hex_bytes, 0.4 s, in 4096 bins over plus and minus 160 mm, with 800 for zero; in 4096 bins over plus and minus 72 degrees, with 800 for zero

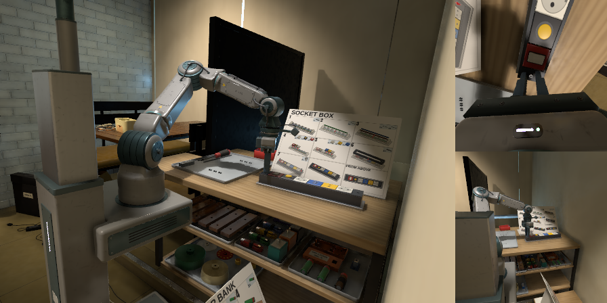R 157 265 915, 0 100 0, -22 0 -98, 18. Base. Camera 323, 1 22 97, 100 -5 0

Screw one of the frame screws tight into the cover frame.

800800800800801819FFF800800800
